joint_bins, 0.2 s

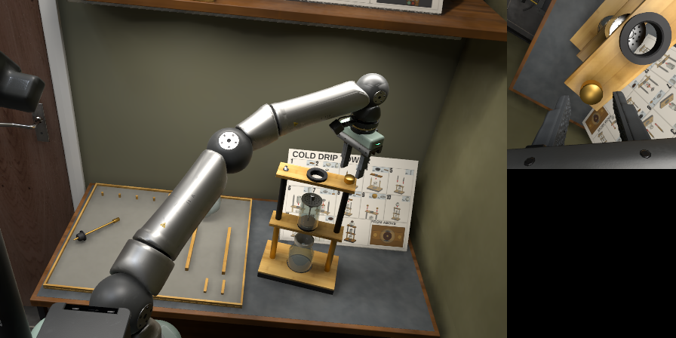R joints 24 62 -81 45 64 104 163, 487 -483 1190, 0 0 -100, 79 62 0, 44. Torso joints 588. Base. Camera -553 -210 1910, 81 -2 -59, 4 -100 8

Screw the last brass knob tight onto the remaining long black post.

120 127 122 137 129 129 117 102 126 128 128 128
